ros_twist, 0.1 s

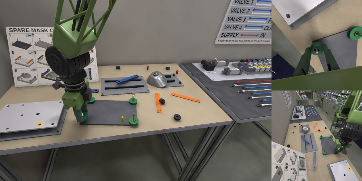R 857 -125 37, 0 0 -100, 25 -97 0, 37. Base. Camera 568 182 446, 21 -78 -58, -95 -30 6

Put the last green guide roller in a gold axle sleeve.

twist: {linear: {x: 0.000, y: 0.000, z: -0.048}, angular: {x: 0.00, y: 0.00, z: 0.00}}
gripper: {position: 0.001}
cmd_vel: {linear: {x: 0.000, y: 0.000}, angular: {z: 0.00}}
